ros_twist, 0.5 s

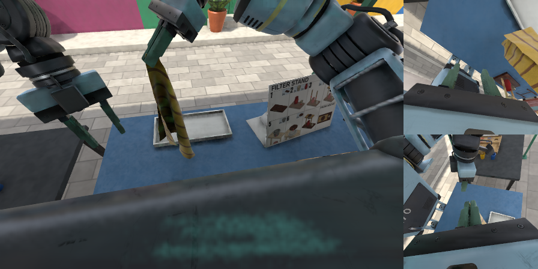R 428 49 454, -34 69 -64, 89 45 0, 2. L 328 173 346, -30 -16 -94, 50 -87 -1, 50. Base. Camera 125 -11 597, 56 -9 -83, -16 -99 0

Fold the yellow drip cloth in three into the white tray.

right_twist: {linear: {x: 0.049, y: -0.023, z: -0.001}, angular: {x: 0.00, y: 0.00, z: -0.13}}
right_gripper: {position: 0.000}
left_twist: {linear: {x: 0.018, y: -0.001, z: -0.012}, angular: {x: -0.05, y: -0.11, z: -0.11}}
left_gripper: {position: 0.034}
cmd_vel: {linear: {x: 0.001, y: 0.000}, angular: {z: 0.000}}
